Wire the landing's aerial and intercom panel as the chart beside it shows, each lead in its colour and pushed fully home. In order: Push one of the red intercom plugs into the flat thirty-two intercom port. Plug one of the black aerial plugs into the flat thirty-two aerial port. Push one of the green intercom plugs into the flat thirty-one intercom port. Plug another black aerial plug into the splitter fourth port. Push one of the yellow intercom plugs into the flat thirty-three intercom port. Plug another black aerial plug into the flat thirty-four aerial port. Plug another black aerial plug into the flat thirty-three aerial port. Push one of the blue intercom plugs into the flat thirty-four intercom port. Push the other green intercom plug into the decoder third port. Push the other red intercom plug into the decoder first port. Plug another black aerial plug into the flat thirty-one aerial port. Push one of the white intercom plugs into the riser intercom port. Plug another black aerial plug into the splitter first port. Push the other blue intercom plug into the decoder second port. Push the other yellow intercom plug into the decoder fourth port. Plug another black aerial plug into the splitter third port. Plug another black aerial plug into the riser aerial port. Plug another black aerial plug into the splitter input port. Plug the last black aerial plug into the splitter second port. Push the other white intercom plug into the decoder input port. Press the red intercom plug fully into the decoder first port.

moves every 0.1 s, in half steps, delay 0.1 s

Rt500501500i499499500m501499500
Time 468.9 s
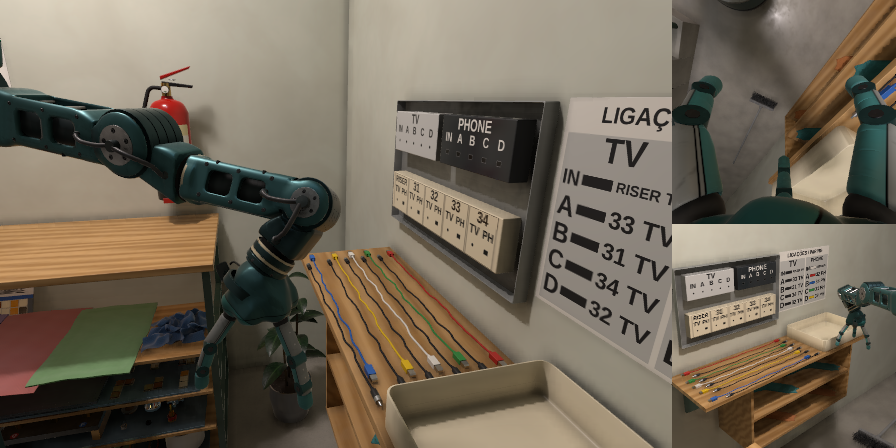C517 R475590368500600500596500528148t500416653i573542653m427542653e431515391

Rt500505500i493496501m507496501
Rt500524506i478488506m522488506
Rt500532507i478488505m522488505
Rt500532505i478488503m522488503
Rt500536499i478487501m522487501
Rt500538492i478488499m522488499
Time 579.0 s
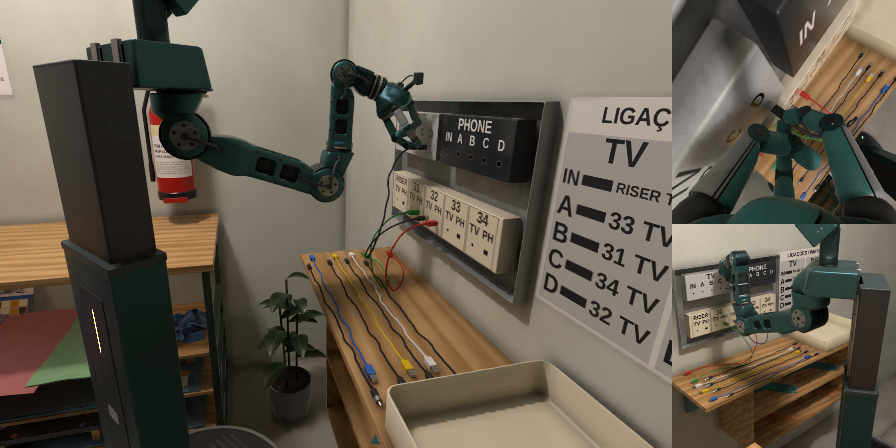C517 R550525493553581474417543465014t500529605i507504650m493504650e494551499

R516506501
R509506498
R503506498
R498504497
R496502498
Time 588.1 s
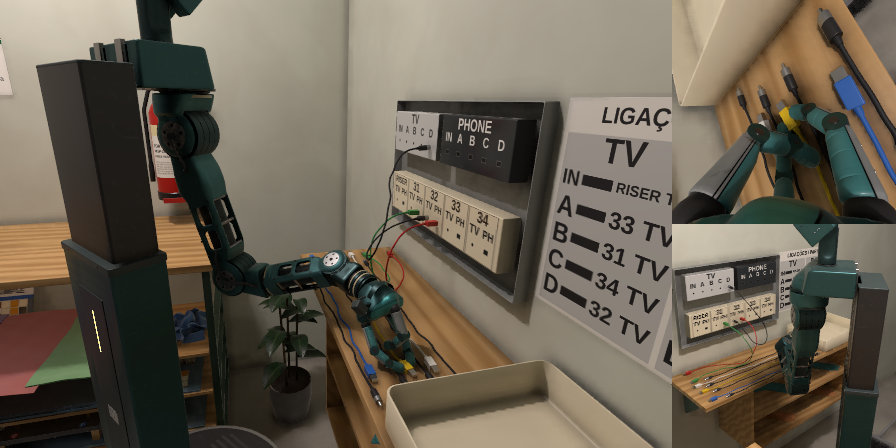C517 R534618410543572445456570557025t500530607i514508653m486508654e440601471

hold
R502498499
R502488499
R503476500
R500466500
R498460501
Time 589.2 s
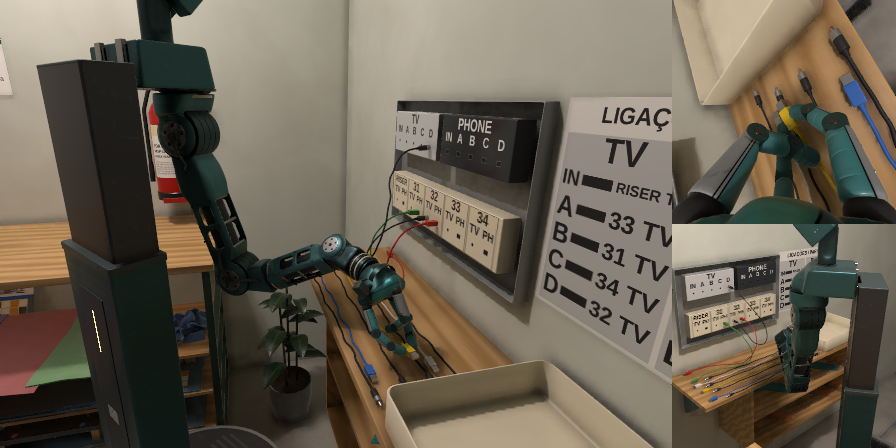C517 R535609410543572446456569557025t500530607i514508653m486508654e442601470

R498490501496496491500
R497480502492492479500
R494470505487486470500
R493464510485482464500
R493460518484474462500
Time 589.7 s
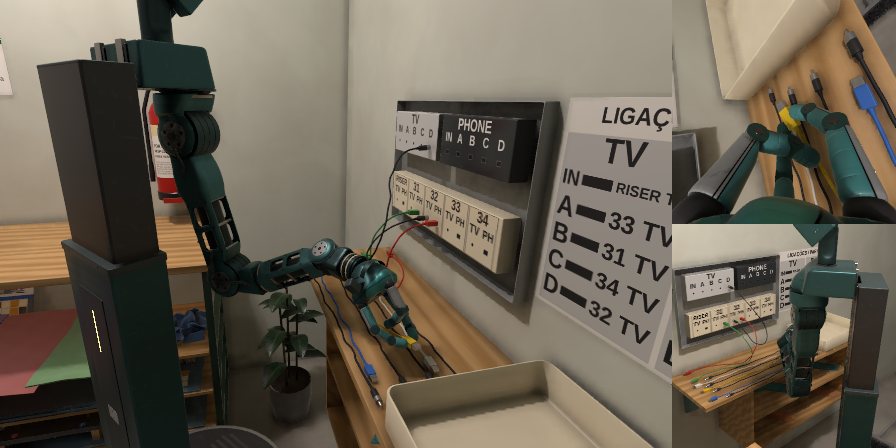C517 R534603411561557445466581547025t500530607i514508653m486508654e434603472

R495456524485468464500
R499452528486464468500
R505448534486460471500
R510448540488456477500
R510450547488452481500
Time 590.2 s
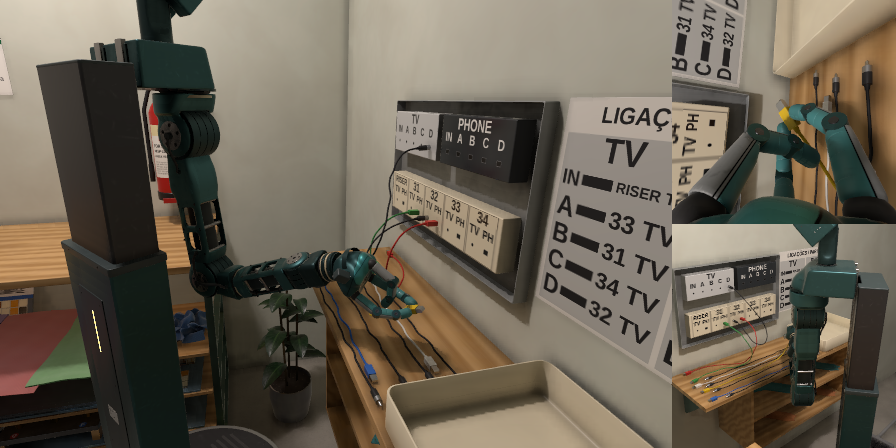C517 R536590420589531465478594527025t500530607i514508653m486508654e424604474

R512448549488452487500
R517450550488450494500
R522456549487450502500
R526460548486450508500
R528462547485452514500
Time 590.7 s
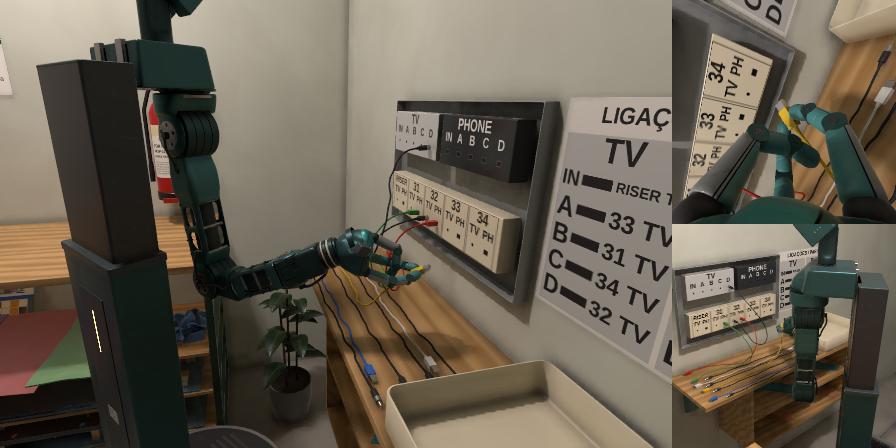C517 R541577434596526504474596505025t500530607i514508653m486508654e431603468

R529466546484454519500
R531468544484458525500
R534468545483462530500
R538472541482468536500
R542478536482474539500
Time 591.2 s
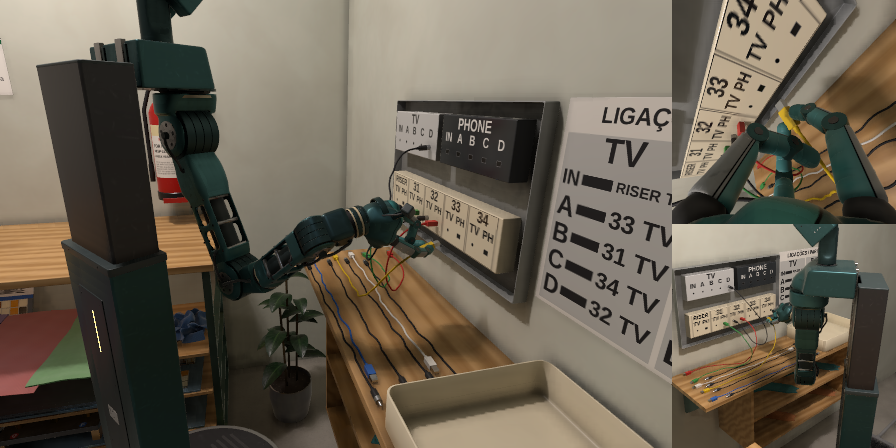C517 R549570446580551531454586478025t500530607i514508653m485508654e451595455

R540484527484482539500
R538488521485490536500
R529492516487496530500
R520494513491500522500
R510496507495500514500
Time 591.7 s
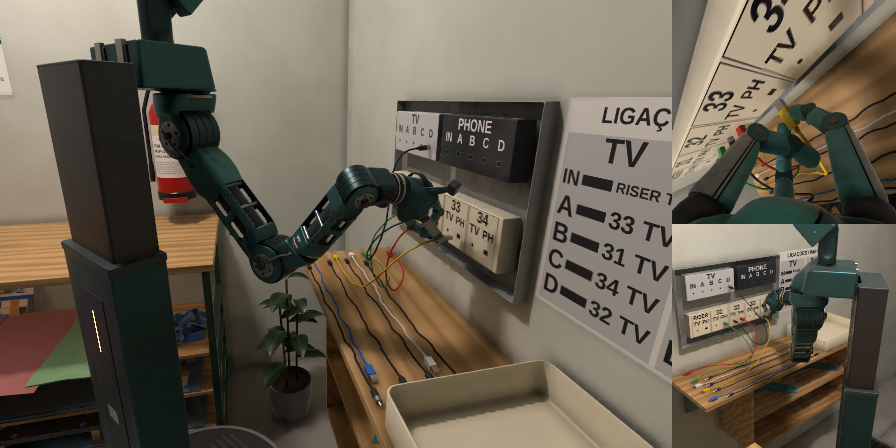C517 R558568451559575530434566464025t500530607i514508653m485508654e470582450

hold
hold
hold
R503498500502502499500
R507498500503502500500
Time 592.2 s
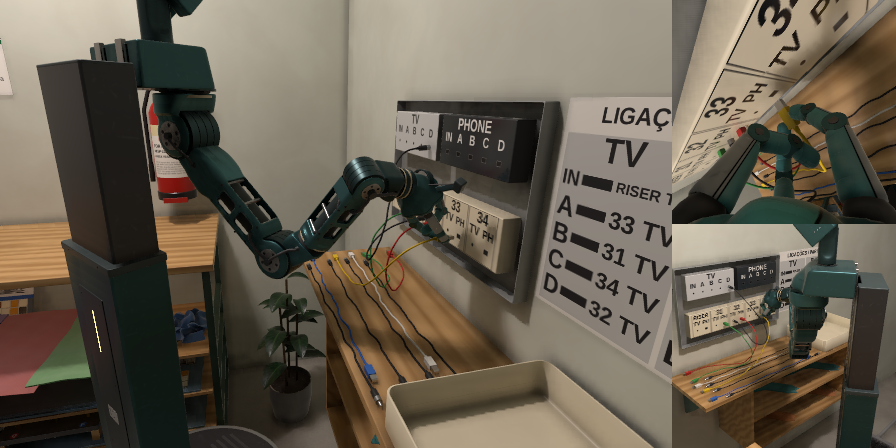C517 R558568452557577529432564464025t500530607i514508653m485508654e471580450

R510498500504502502500
R510496500504504502500
R508496501
R507498502
R508500504
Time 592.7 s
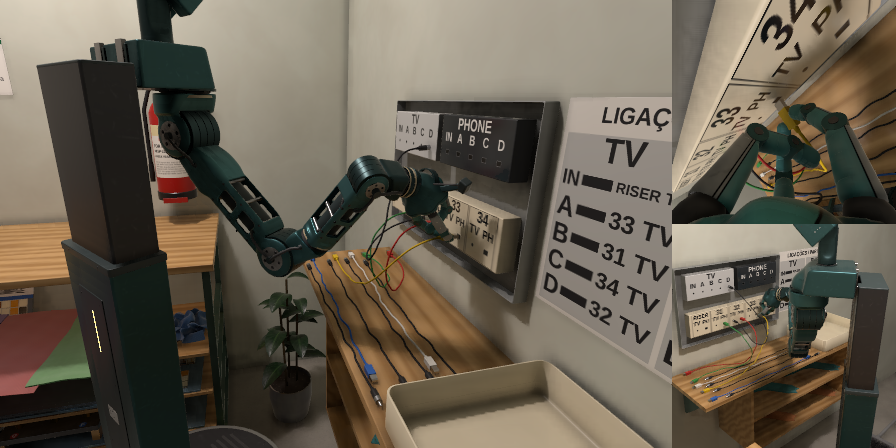C517 R561567452557577530431564467025t500530607i514508653m485508654e473579450

R508500504
R510500503
R508500501
R506498501
R504498502
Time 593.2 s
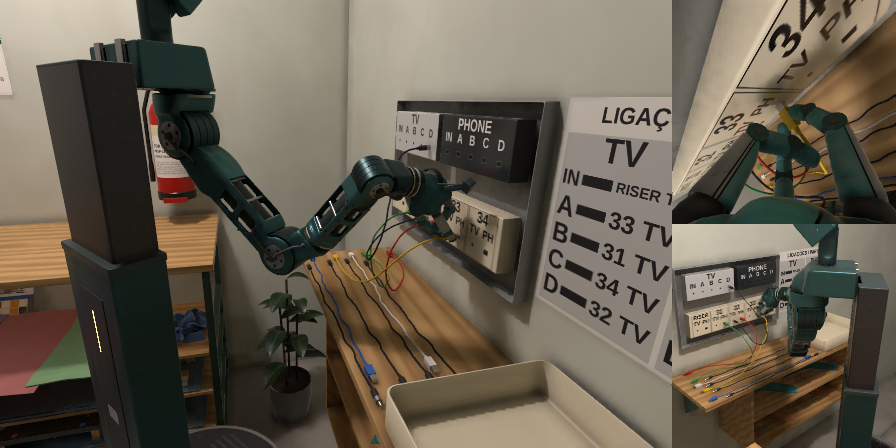C517 R562567452557577530431564467025t500530607i513508653m486508654e474578451

hold
hold
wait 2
R507500502
R510500503
R511500504
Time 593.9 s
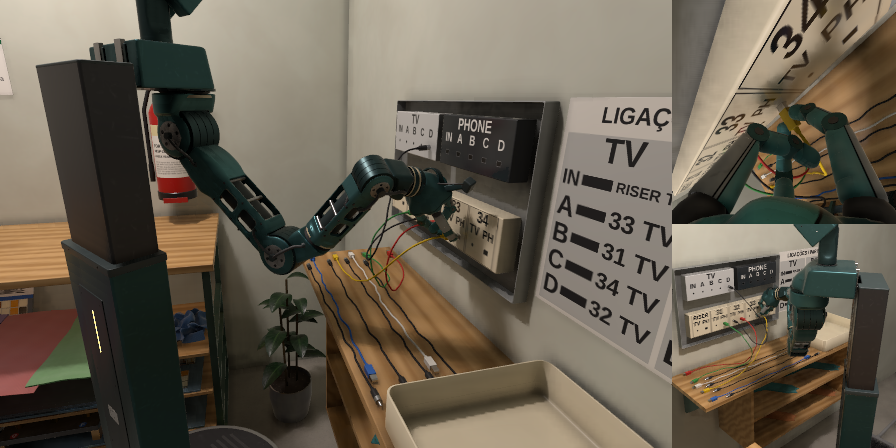C517 R563567452557577530431564467025t500530607i513508653m486508654e474578451

R511500504
hold
hold
hold
Ri503502500m501500500
Ri504503500
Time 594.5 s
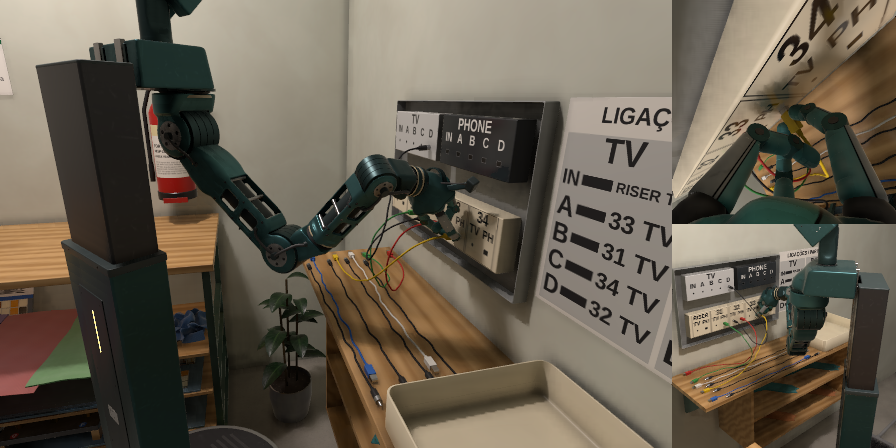C517 R564567453557577530431564467025t500530607i514508653m485508654e475577451

Ri505503500
hold
Ri499500500
Ri497498500
Rm501500499
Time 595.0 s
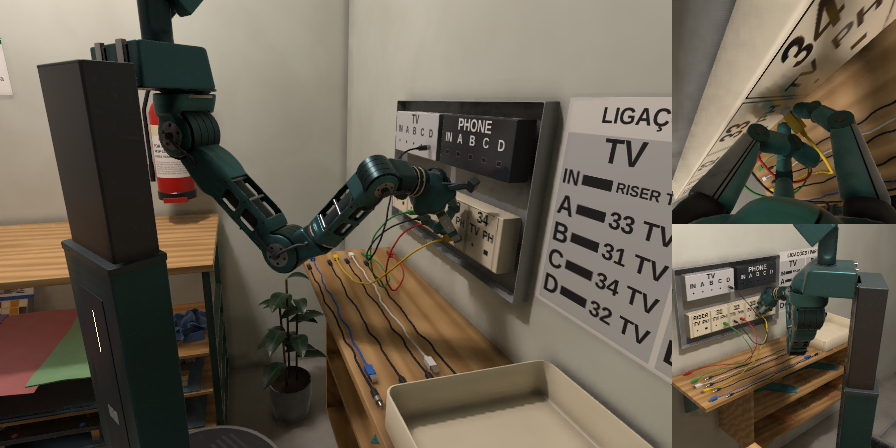C517 R565567453557577530431564467028t500530607i518510653m486508654e475577451

hold
hold
Ri498499500
R494502499i497499500
R484508495
R473514490i497498499
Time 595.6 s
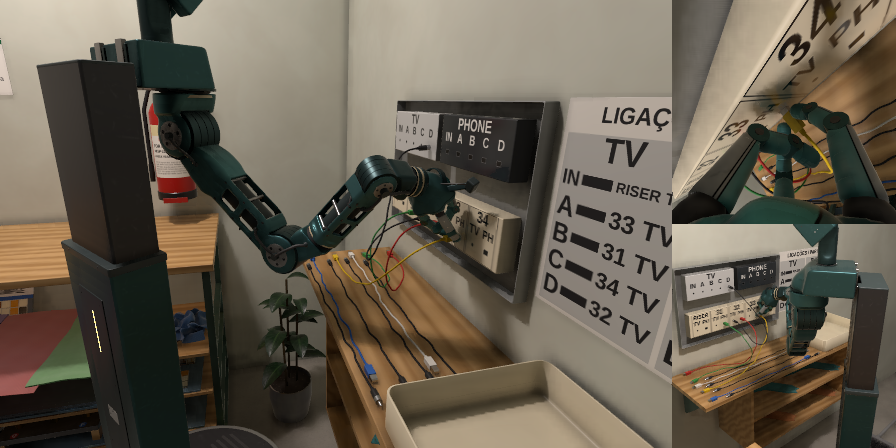C517 R563568453557577530431564467026t500530607i515509654m485508654e474578451

R470516490m501499500
R475514494i498499498
R488508497i501501500m500500501
Ri503502500m499501500
Rm498501499
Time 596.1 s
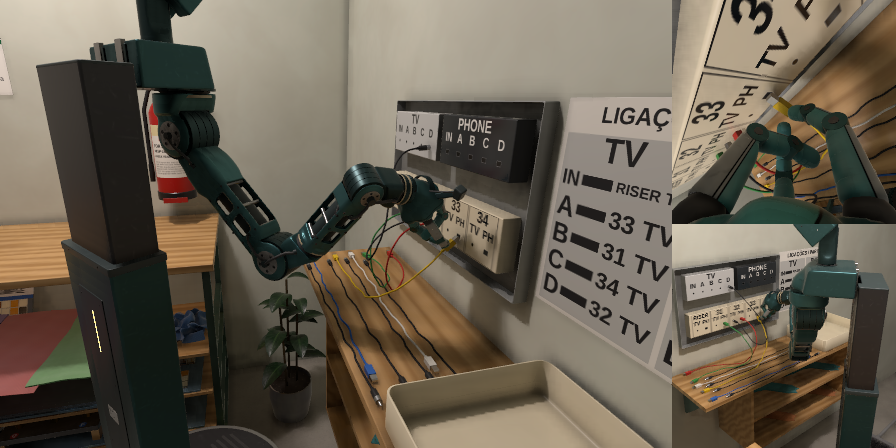C517 R558570451557577530431564467025t500530607i514508653m486508654e470582451

Ri503502500m498501499
Ri499500500m500500499
Ri482490489m518489489
hold
Ri482490488m518490488
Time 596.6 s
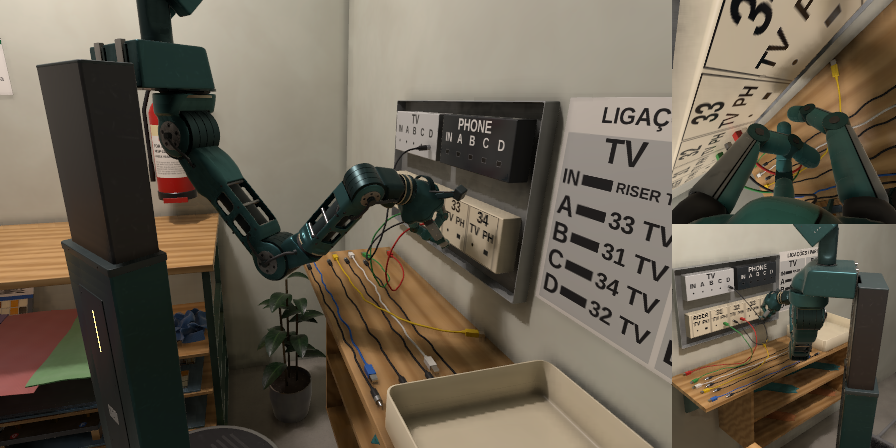C517 R558570451557577530431564467012t500530607i506504648m494503648e470582451

Ri483490487m517490487
Rm517490487
Rt500500499i484490487m517490487
Rt500500498
Rm517490486
Ri484490486
hold
Rt500500501
Rt500500502
hold
R504502502
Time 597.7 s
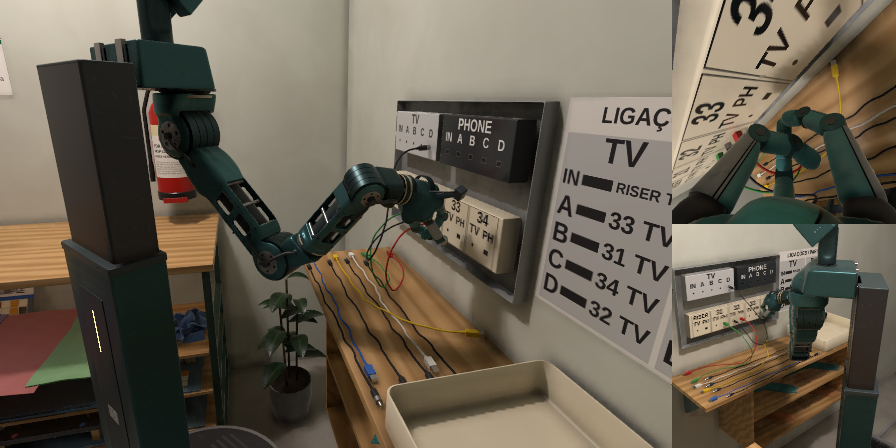C517 R558570451557577530431564467011t500530606i505503647m495503647e470582451

R512504506
R516504508t500500498
R515504506
R514502505
R512500503
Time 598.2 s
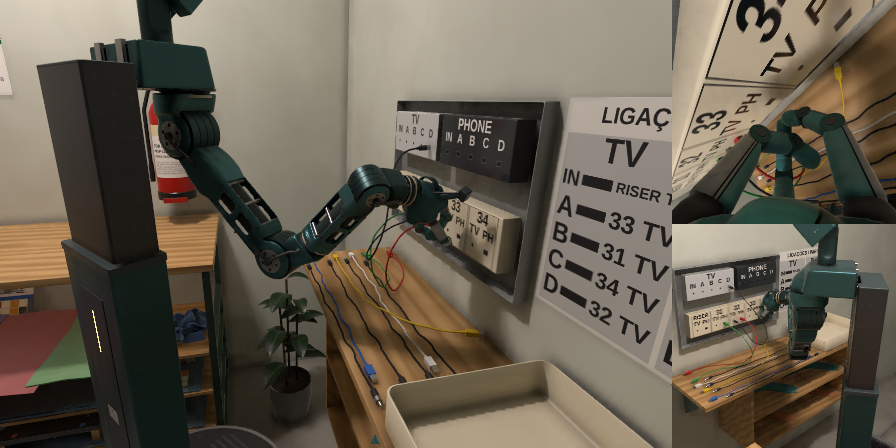C517 R562571452557577530431564467011t500530605i505503647m495503647e471581451

R510498503
R507500502t500500501
R506500501t500500502
R503500500
hold
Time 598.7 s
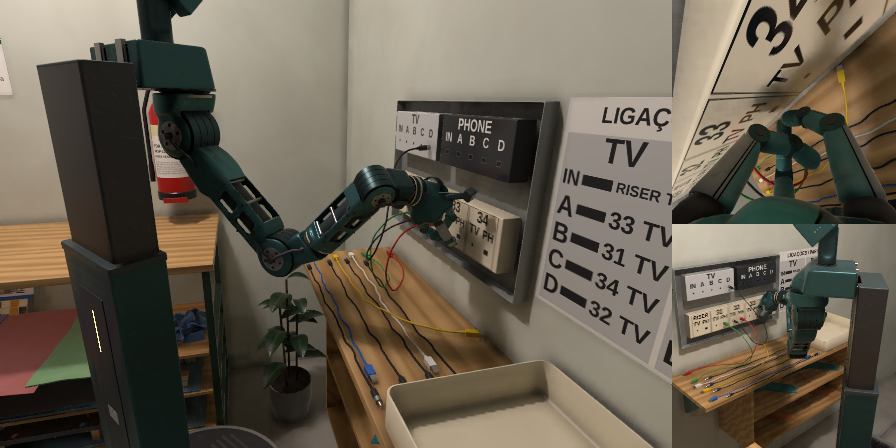C517 R564571453557577530431564467011t500530606i505503647m495503647e472580452

hold
Rt500500498
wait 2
R494500499
R486498495
R484496495t500500501
